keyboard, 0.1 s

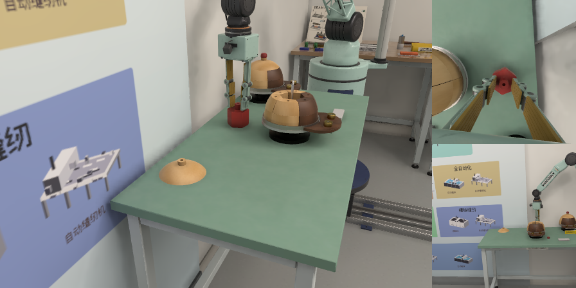R 70 421 1248, 0 100 0, -77 0 64, 44. Base. Camera 512, -1 43 90, 100 2 0

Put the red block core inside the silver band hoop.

> x39
